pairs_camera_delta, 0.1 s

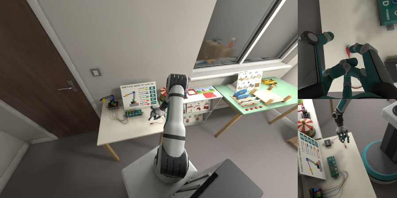R 44 200 1033, -54 70 47, 62 -5 78, 53, tips 0 -61 146, 20 -7 147, -12 -18 91, -12 17 147, 14 5 119. Base. Camera 966, 0 -71 -71

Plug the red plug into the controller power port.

position x=-3 y=+6 z=+3 rotation rx=-6.6 ry=+3.5 rz=+5.0 grip=-1 thumb thumb_x=+0 thumb_y=+0 thumb_z=+0 index index_x=+0 index_y=+0 index_z=+0 middle middle_x=+0 middle_y=+1 middle_z=+2 ring ring_x=+0 ring_y=-1 ring_z=+0 little little_x=+2 little_y=+1 little_z=-3 | base forward=+0 left=+0 turn_left=+0.0
